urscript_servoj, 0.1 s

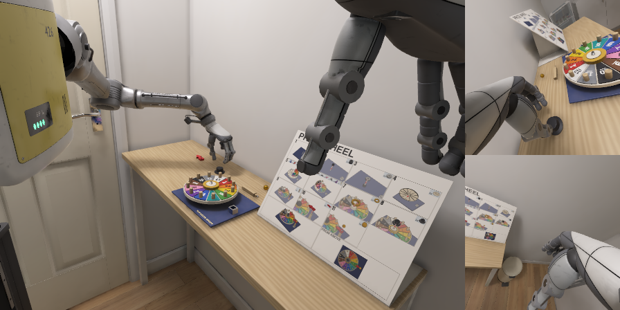R joints 45 83 -12 118 -101 91 -138, 515 -332 438, 0 0 -100, 100 0 0, 104, tips 9 -10 133, 25 112 135, 7 113 135, -11 113 131. L joints -5 62 -1 100 83 -55 -35, 501 538 66, 3 -3 -100, -81 59 -4, 39, tips 14 -23 134, 26 -78 135, 7 -78 136, -11 -43 72. Torso joints 824. Base. Camera 359 -524 519, 17 91 -38, 99 -16 5
servoj([0.7937, 1.4480, -0.2098, 2.0608, -1.7707, 1.5801, -2.4079]) # right
rq_move(0) # right
set_thumb([0.009, -0.010, 0.133]) # right
set_index([0.025, 0.112, 0.135]) # right
set_middle([0.007, 0.113, 0.135]) # right
set_ring([-0.011, 0.113, 0.131]) # right
servoj([-0.0906, 1.0816, -0.0112, 1.7523, 1.4505, -0.9673, -0.6146]) # left
rq_move(158) # left
set_thumb([0.014, -0.023, 0.134]) # left
set_index([0.026, -0.078, 0.135]) # left
set_middle([0.007, -0.078, 0.136]) # left
set_ring([-0.011, -0.043, 0.072]) # left
set_torso([0.824])
set_base([0.000, 0.000, 0.0000])

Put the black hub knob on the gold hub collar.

servoj([-0.0807, 1.0824, -0.0133, 1.7274, 1.4620, -0.9729, -0.6462]) # left
set_index([0.026, -0.079, 0.135]) # left
set_middle([0.007, -0.078, 0.135]) # left
set_base([0.000, 0.000, -0.0002])
